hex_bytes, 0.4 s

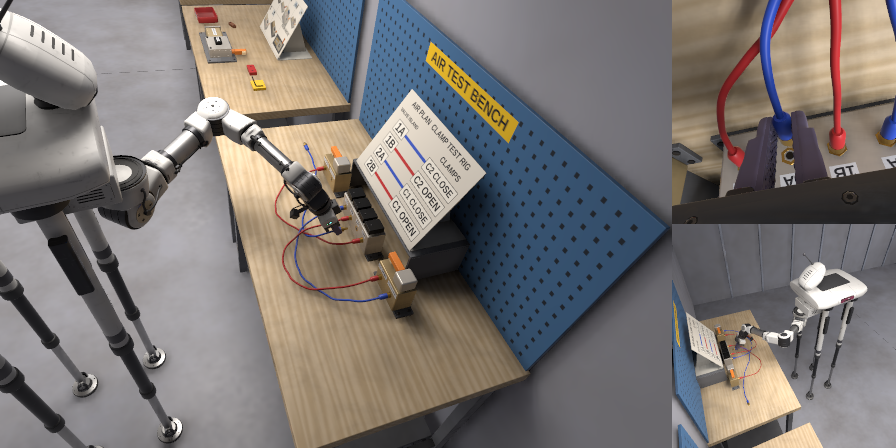R 105 961 906, 46 88 15, -32 1 95, 14. Base. Camera 1880, 8 72 69, 99 -11 0

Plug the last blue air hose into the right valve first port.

7217A88997E58007CDFFD800800800
